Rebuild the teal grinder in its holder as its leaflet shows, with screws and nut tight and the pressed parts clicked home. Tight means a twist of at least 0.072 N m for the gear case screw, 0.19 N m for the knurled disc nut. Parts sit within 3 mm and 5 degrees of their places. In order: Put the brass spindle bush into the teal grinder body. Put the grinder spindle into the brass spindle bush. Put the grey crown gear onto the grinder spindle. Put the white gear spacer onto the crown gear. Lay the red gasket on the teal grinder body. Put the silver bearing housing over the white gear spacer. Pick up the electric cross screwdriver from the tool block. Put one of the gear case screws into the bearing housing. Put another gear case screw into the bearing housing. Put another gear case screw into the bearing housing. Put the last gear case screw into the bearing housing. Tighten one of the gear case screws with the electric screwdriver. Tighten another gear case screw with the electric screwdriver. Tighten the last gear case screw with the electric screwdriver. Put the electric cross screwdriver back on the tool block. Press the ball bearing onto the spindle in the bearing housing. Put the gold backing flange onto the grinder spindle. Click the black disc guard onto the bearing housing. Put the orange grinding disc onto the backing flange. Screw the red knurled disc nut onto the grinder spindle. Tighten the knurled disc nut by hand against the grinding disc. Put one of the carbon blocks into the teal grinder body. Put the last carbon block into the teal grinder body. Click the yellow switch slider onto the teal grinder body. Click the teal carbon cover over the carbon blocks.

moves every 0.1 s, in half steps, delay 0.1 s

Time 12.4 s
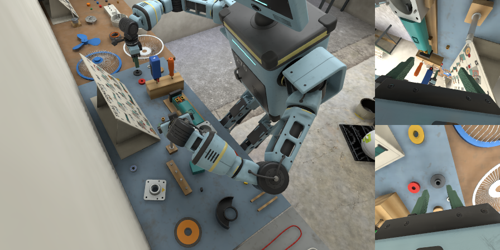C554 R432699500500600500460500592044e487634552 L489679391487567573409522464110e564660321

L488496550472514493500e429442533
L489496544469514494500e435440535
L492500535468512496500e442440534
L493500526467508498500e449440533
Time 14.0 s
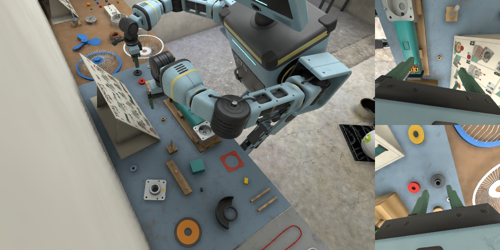C554 R431699500500600500460500592044e487634552 L480676406500600503405501469110e531619347

L497496496496500503500
hold
hold
L499500502500500500496
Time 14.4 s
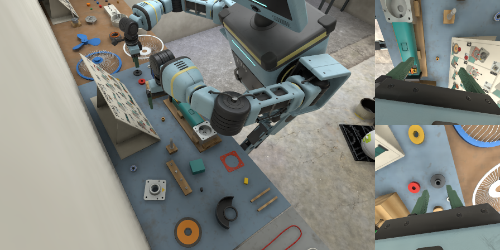C554 R432699500500600500460500592044e487635552 L480675405499600500405499468110e531617348

L499504502500498500500
L498512503501496498485
L496524507501494498500
L493534512500492500482
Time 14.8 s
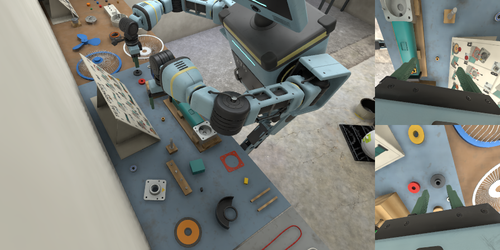C554 R432699500500600500460500592044e487635552 L480676406500600500406500467094e530618348

L491546516500490500500
L487554518500486500477
L487560520500484500500
L488560521500486500478
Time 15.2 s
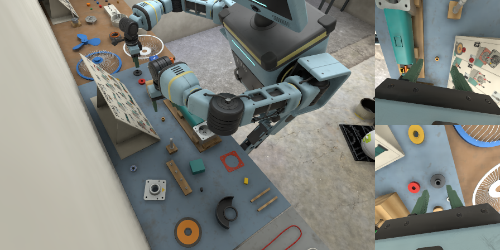C554 R432699500500600500460500592044e487635552 L478686409500600500408500460062e528623351

L489560519500486500500
L490558517500488500489
L492554514499490502500e493522524
L494552510499492502500
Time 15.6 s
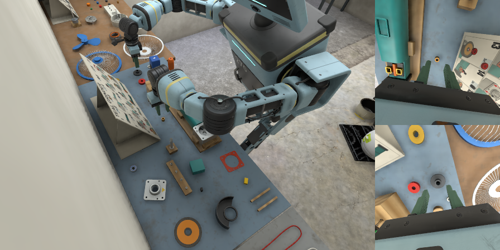C554 R432699500500600500460500592044e487635552 L475699413501600500413500451032e526631357

L497546505500496500500
L501544503
L500532500
L500526500499500502503
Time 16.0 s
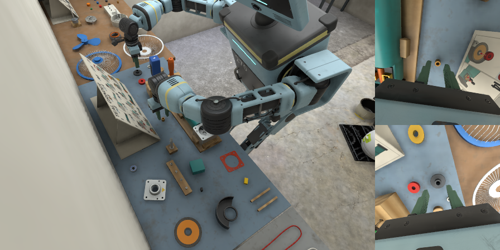C554 R432699500500600500460500592044e487634552 L474709415501600500415500447032e525636360

L500518500
L500510500500500500495
hold
hold
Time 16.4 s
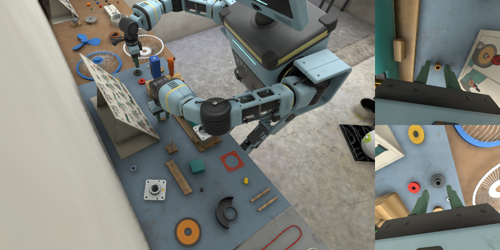C554 R432699500500600500460500592044e487634552 L474713415500600499415500447034e525638361

L500500500
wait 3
L500500500500500500470
hold
hold
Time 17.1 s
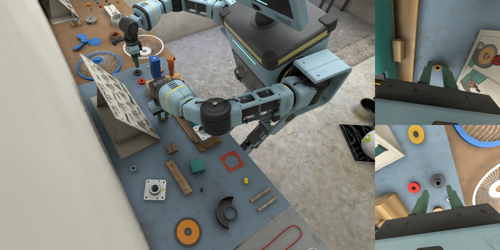C554 R432699500500600500460500592044e487634552 L474713415500600499415500447018e525638361

hold
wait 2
L500492500
L500480500
L501464498
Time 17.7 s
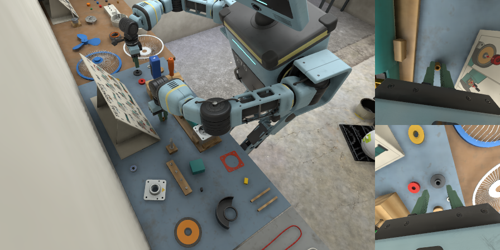C554 R432699500500600500460500592044e487634552 L474713415500600499415500447015e525638361

L504450497
L514440492
L527434485500498500500
L541438480
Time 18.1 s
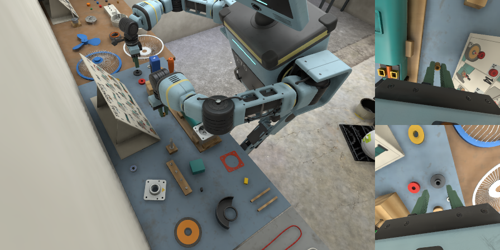C554 R431699500500600500460500592044e487634552 L476701413500600499415499447015e526632358

L557448472
L569462467
L576474462
L583486459
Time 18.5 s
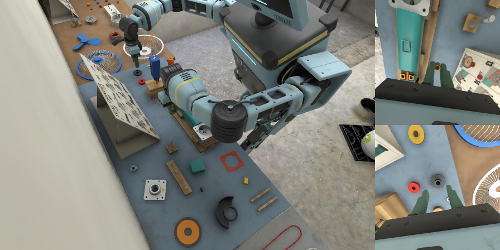C554 R432699500500600500460500592044e487634552 L489691407499600500415499447015e531625346

L585494458e545486436
L587502459
L588506458
L579508462
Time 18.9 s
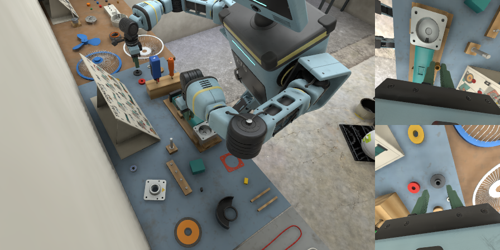C554 R432699500500600500460500592044e487635552 L508689398499600500415499447015e541622332

L571516467
L555522476
L539526483
L520530488e513510489
